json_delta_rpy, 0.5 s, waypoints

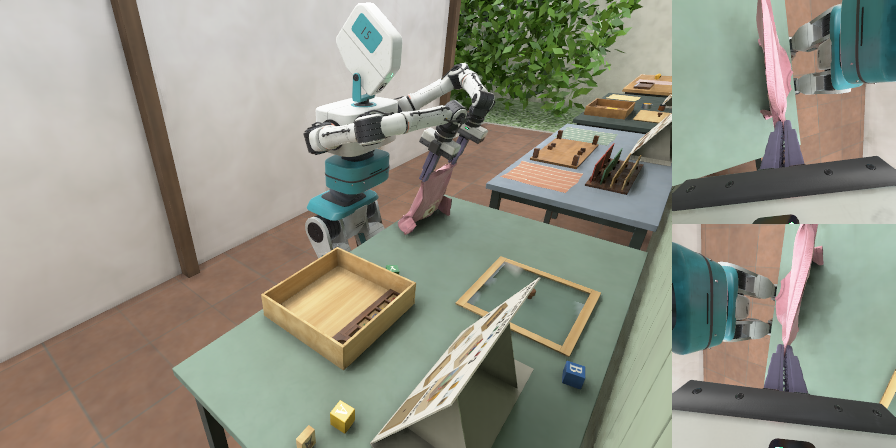R 384 -36 257, -33 -1 -94, 94 2 -33, 3. L 381 185 258, -33 0 -94, -94 -2 33, 3. Base. Camera 1051 -1226 801, -60 64 -48, 74 67 -3

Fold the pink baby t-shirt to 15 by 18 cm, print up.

{"right": {"position": {"x": 49.9, "y": -15.1, "z": -28.3}, "rotation": {"roll": 0.1, "pitch": -3.3, "yaw": 0.0}, "grip": 0.05}, "left": {"position": {"x": 48.2, "y": -13.6, "z": -30.2}, "rotation": {"roll": 0.2, "pitch": -3.4, "yaw": 0.0}, "grip": 0.01}}
